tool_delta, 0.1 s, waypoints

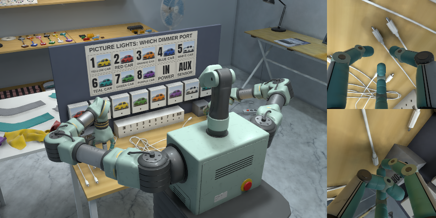R 256 889 1613, -29 75 59, -33 -66 68, 17, tips 0 27 98, 7 4 147, -13 6 148. L -261 867 1195, 0 100 0, -98 0 21, 32, tips 0 25 146, 21 -12 146, -21 -12 147. Base. Camera 924, 0 47 88, 100 0 0

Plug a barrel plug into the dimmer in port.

R501500501500496505501t500501502i500500500m500501500 L500500500500500500501t500500500i500500500m499500500
